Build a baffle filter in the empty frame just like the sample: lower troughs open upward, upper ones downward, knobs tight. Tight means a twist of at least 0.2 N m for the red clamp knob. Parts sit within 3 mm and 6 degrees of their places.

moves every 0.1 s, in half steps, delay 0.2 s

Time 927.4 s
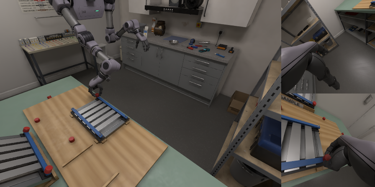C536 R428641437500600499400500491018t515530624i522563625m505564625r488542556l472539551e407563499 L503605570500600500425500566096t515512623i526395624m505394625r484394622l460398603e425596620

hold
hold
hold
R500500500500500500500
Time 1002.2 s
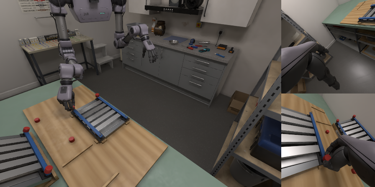C536 R399641405501600500498500400018t515530624i522563626m505564626r488541557l473539552e363595504 L516605509500600500445500583096t515512623i526395624m505394625r484394622l460398603e452596578

R500500502500614502500
R502500502500614502500
R502500502502612502500
R502500502502612502500
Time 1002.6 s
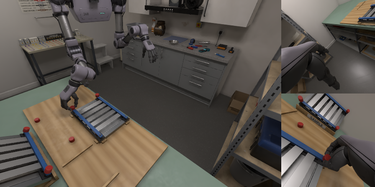C536 R399641405501600499418500443018t516530624i522563626m505564625r488542557l472540551e384590494 L516605509500600500445500583096t515512623i526395624m505394625r484394622l460398603e452596578

R500500502502610502500t500511497i499490497r500501499
R500498502502594500500
R502498502502554500500
hold
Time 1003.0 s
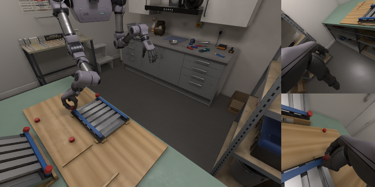C536 R398641404500600498400500510018t515530624i522563625m505563625r488543556l472540551e393580479 L516605509500600500445500583096t515512623i526395624m505394625r484394622l460398603e452596578

R504498504502502500500
hold
R500500500500500500500t500513496m500493497
hold
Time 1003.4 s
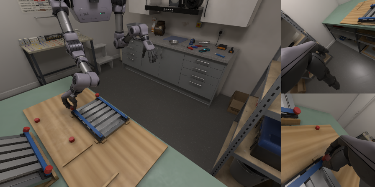C536 R398641404500600499403500526018t515529624i522562625m505563625r488543556l472540551e395575473 L516605509500600500445500583096t515512623i526395624m505394625r484394622l460398603e452596578

R502500502
hold
R500500500500500500500
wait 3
R502500502502496500500t501512497i500493498m500495498
